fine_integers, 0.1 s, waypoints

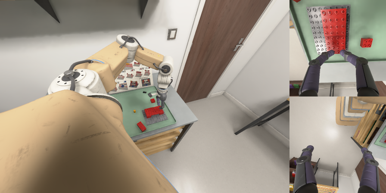R 282 -200 420, 0 0 -100, 0 100 0, 126, tips 0 -74 146, 0 74 147. L 378 377 74, 0 0 -100, 26 96 0, 14, tips 0 14 147, 0 -17 148. Base. Head 58 46. Camera 60 69 611, 37 59 -72, 84 -54 0
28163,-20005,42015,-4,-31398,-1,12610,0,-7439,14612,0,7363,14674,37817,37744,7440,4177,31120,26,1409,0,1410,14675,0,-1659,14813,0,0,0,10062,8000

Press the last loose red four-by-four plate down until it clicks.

28233,-19960,41971,-6,-31398,-6,12610,0,-7436,14613,0,7360,14675,37862,37763,7300,4036,31053,-83,919,0,1320,14638,0,-1248,14713,-51,16,0,10056,7998
